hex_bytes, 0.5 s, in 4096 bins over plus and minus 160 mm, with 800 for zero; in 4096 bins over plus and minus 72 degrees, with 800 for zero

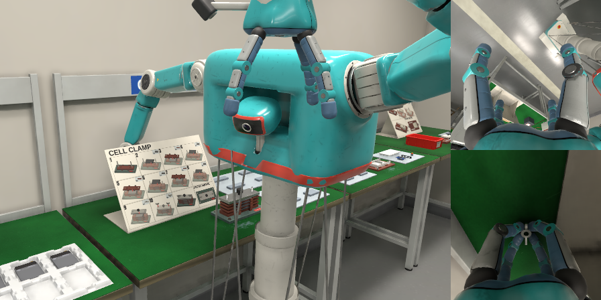R -371 600 1469, 0 100 0, -12 0 -99, 14, tips 0 -13 124, 14 0 124, 0 15 124, -15 0 123. L 62 58 458, 0 100 0, -67 0 75, 126, tips 0 73 123, 73 0 123, 0 -73 123, -73 0 123. Base. Camera 614, 0 25 97, 100 -2 0

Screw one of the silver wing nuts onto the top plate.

800800800800800800FFE8008727D676A8007A880075A7AD8768007B7800800800800800800000800800800800800800800800800800800800800800800
